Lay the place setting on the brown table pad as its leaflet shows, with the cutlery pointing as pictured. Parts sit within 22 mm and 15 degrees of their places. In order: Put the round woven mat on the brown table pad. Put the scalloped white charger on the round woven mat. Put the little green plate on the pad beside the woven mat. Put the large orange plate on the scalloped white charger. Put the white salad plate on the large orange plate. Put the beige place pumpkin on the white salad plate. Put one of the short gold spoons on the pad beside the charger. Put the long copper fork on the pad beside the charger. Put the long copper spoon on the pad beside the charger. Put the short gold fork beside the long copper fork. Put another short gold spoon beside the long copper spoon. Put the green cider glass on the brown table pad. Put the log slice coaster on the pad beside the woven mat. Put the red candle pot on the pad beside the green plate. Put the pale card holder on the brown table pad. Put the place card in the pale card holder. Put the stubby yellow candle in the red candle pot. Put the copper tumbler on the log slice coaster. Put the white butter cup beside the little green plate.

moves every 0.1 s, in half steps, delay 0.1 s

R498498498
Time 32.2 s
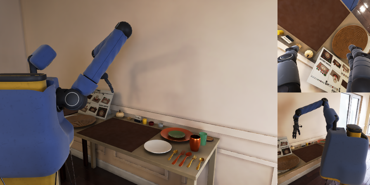C512 R418590686500600499400500498152t500408677i515590678m485590678e473467594

R498494498
R497488496e502496502
R497482496e505486503
R497474496e505480503
R498468498e503474504
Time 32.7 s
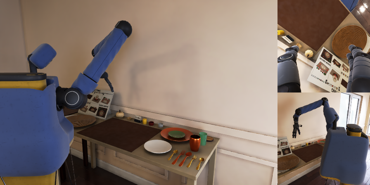C512 R418587686500600499400500498152t500408677i515590678m485590678e473463594

R498462498e503468504
R498452498e502460502
R497446496e502458500
R497446496e502458500
R498452498e502460502
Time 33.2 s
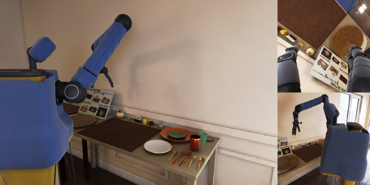C512 R418575686500600499400500498152t500408677i515590678m485590678e473452593

R498456498e503462504
R498458498e503462504
R498456498e503462504
R498454498e503462504
R497456496e505462503
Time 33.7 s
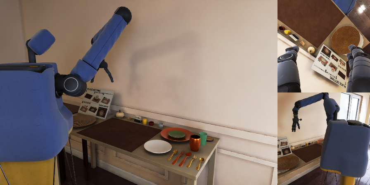C512 R418563686500600499400500498152t500408677i515590678m485590678e472441593

R497456496e505462503
R498456498e503462504
R498458498e503462504
R497456496e503462504
R497454496e505460503
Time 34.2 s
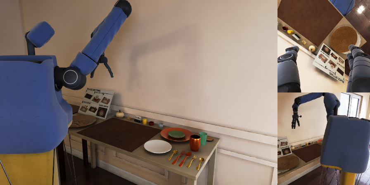C512 R418552686500600499400500498152t500408677i515590678m485590678e472430593

R497454496e505460503
R498456498e503460504
R498452498e502460502
R498454498e503462504
R497456496e505462503
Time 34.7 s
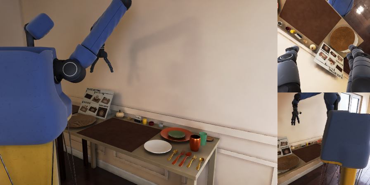C512 R418541686500600499400500498152t500408677i515590678m485590678e472418593

R497458496e505462503
R497454496e503462504
R498454498e503462504
R498456498e503464504
R497460496e503464504
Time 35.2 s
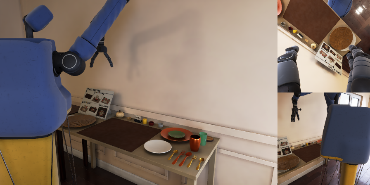C512 R418530686500600499400500498152t500408677i515590678m485590678e472407593

R497458496e505462503
R497456496e505462503
R496454499e503462504
R495456497e503464504
R497456496e503462504
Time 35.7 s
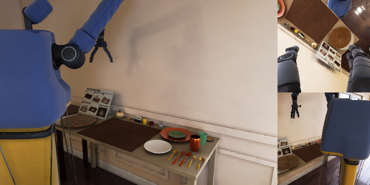C512 R418519686500600499400500498152t500408677i515590678m485590678e472396593

R497456496e505462503
R498456498e505462503
R498458498e505462505
R497464496e505464507
R497472496e506472509
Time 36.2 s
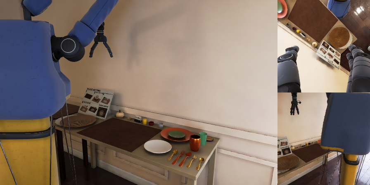C512 R418508686500600499400500498152t500408677i515590678m485590678e473385593

R497478496e505482505
Re505494503
R497492496
hold
hold
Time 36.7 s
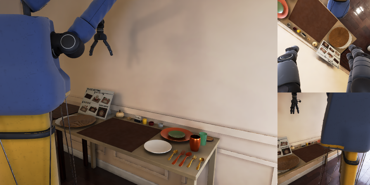C512 R418506686500600499400500498152t500408677i515590678m485590678e473382594

hold
B497499500
B488496500
B475491500
R500494488 B462486500
B453482500
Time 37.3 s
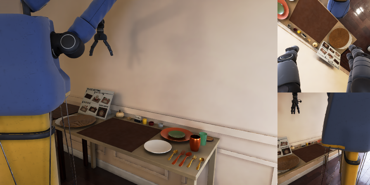C512 R420506680500600499400500498152t500408677i515590678m485590678e478382582

R500494490 B447480500
B445479500
B447480500
B455483500
B466488500
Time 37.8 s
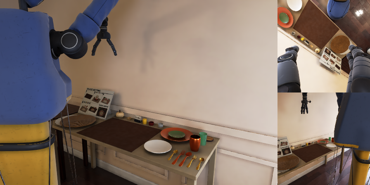C512 R432506651500600500400500498152t500408677i515590678m485590678e487382558

B479493500
hold
hold
hold
hold
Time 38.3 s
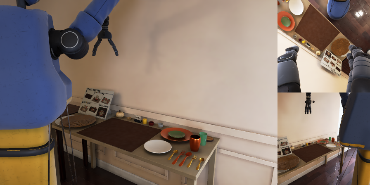C512 R434506645500600499400500497152t500408677i515590678m485590678e489382553

hold
hold
hold
hold
hold
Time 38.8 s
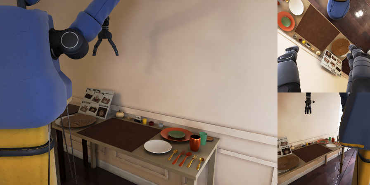C512 R435506644500600500400500498152t500408677i515590678m485590678e490382552

R498498498
hold
hold
R501494494
R503494495500500502500
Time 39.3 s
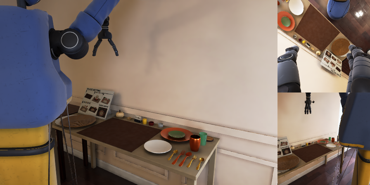C512 R435506644500600499400500497152t500408677i515590678m485590678e490382551

R506494497
R508494497502498502500
R508492497502498502500e510502488
R509492494501498504500e512502486
R511492494501498504500e514504486
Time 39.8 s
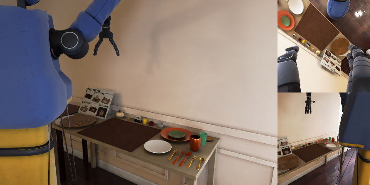C512 R437505644498600500400498496152t500408677i515590678m485590678e492383548

R513492494503498504500e518508483
R515490494503498504500e519508481
R515490494503498506500e521508480
R517490493503498506500e521508478
R519490491501498506500e523510476
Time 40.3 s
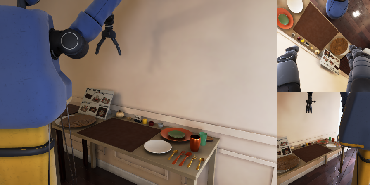C512 R442503643493600502400493494152t500408677i515590678m485590678e497384542

R519490491503498506500e525512476
R521488493503496506500e526512472
R521490491503496508500e526512472
R523490490503496508500e528514469
R522490488503496508500e529516469
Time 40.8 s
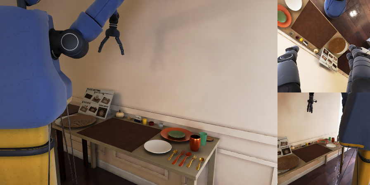C512 R448501641487599504401487491152t500408677i515590678m485590678e503386534

R524490488504496510500e529518467
R524490488506494509500e531518465
R524492488506494509500e531520465
R522492486506494509500e531522465
R522492486506494511500e533526464
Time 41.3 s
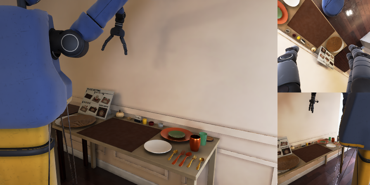C512 R455499639478597508403479485152t500408677i515590678m485590678e510391523

R522494486506494511500e534528462
R524496486508492511500e534530462
R522496486508492511500e534532462
R522496486508492513500e534534462
R520498487508492513500e535536464
